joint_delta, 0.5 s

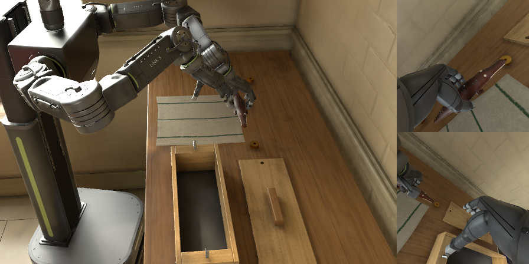R joints 110 44 -92 107 75 -81 64, 549 -147 226, 0 0 -100, 100 0 0, 81, tips 13 -10 103, 18 89 104, 3 89 105, -11 90 102, -24 88 86. L joints 96 19 -103 83 59 -71 81, 629 44 77, 1 1 -100, -99 -15 -1, 41, tips 13 -11 105, 18 -64 105, 3 -64 105, -11 -63 102, -23 -60 92. Torso joints 654. Base. Camera 643 -1136 893, -10 78 -62, 99 13 0

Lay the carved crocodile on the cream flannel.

R497501498503495503503500 L524479466532519507539485t499483497i500508499m500505498r500502500l500500500 T504
